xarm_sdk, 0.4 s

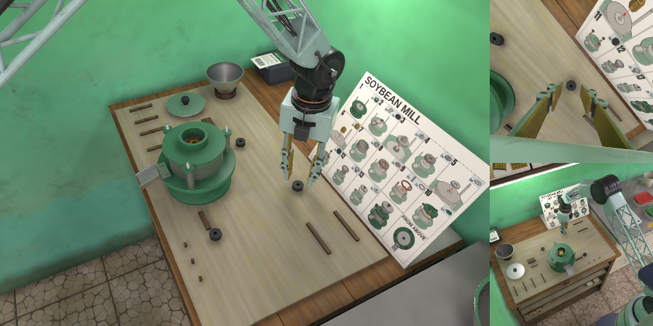R 903 98 76, 0 0 -100, 65 -76 0, 50. Base. Camera 463 -462 835, 31 62 -72, 90 -44 0
arm.set_servo_cartesian([903.1, 97.8, 76.3, 179.9, 0.1, 40.8])
arm.set_gripper_position(244)
base.move(0.0, 0.0, 0.0)

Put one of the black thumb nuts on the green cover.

arm.set_servo_cartesian([902.2, 99.0, 42.9, 179.9, 0.1, 40.3])
base.move(0.0, 0.1, 0.0)
